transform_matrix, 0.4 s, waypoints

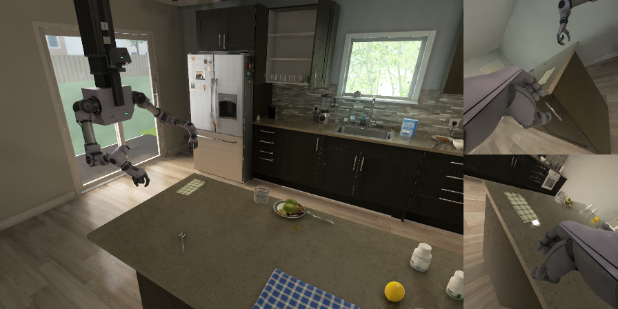R 540 -263 106, 0 6 -100, 86 51 3, 36, tips 15 21 124, 23 72 125, 5 73 125, -11 40 66, -27 37 60. L 439 364 86, 26 -38 -89, -52 72 -46, 34, tips 15 -22 124, 23 -72 125, 5 -72 125, -11 -40 66, -27 -38 60. Base. Camera 1689 -1182 852, -45 81 -37, 87 49 0
right matrix: -0.511 0.860 -0.002 0.540 0.858 0.510 0.060 -0.263 0.053 0.029 -0.998 0.106; gripper: 0.036; thumb: 0.015 0.021 0.124; index: 0.023 0.072 0.125; middle: 0.005 0.073 0.125; ring: -0.011 0.040 0.066; little: -0.027 0.037 0.060
left matrix: -0.812 -0.521 0.262 0.439 -0.583 0.718 -0.381 0.364 0.011 -0.462 -0.887 0.086; gripper: 0.034; thumb: 0.015 -0.022 0.124; index: 0.023 -0.072 0.125; middle: 0.005 -0.072 0.125; ring: -0.011 -0.040 0.066; little: -0.027 -0.038 0.060
base: 0.000 0.000 0.000

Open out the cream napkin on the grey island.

right matrix: -0.511 0.860 -0.002 0.594 0.858 0.510 0.060 -0.172 0.052 0.029 -0.998 0.086; ring: -0.011 0.040 0.065
left matrix: -0.696 -0.697 0.173 0.537 -0.717 0.658 -0.231 0.233 0.047 -0.285 -0.957 0.074; gripper: 0.036; index: 0.022 -0.072 0.125; ring: -0.012 -0.040 0.065
